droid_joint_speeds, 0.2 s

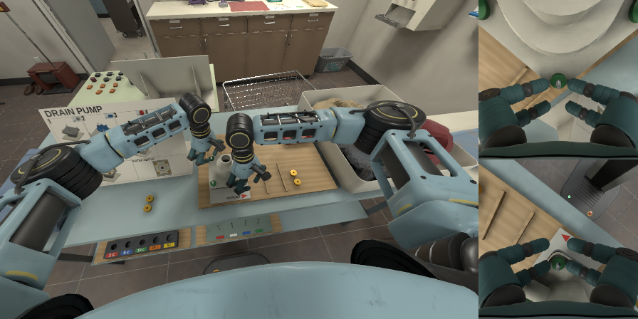R joints 83 30 -95 110 89 -92 -45, 363 -79 95, -15 -11 -98, -58 81 0, 20, tips 19 -18 109, 19 18 109, -19 18 109, -19 -19 109. L joints 73 21 -80 83 74 -92 16, 500 52 90, 0 0 -100, -71 71 0, 21, tips 19 19 109, 19 -19 109, -19 -18 109, -19 18 109. Torso joints 714. Base. Head -9 54. Camera 126 -11 583, 57 -9 -82, -15 -99 0

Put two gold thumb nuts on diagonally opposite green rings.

[0.09, 0.02, 0.09, 0.05, 0.12, -0.10, 0.02, 0.82, 0.000, 0.000, 0.000, 0.000, 0.000, 0.000, 0.000, 0.000, 0.000, 0.000, 0.000, 0.000, 0.09, 0.00, 0.07, 0.05, 0.07, -0.12, 0.03, 0.81, 0.000, 0.000, 0.000, 0.000, 0.000, 0.000, 0.000, 0.000, 0.000, 0.000, 0.000, 0.000, 0.001, 0.000, 0.000, 0.00, 0.00, 0.00]
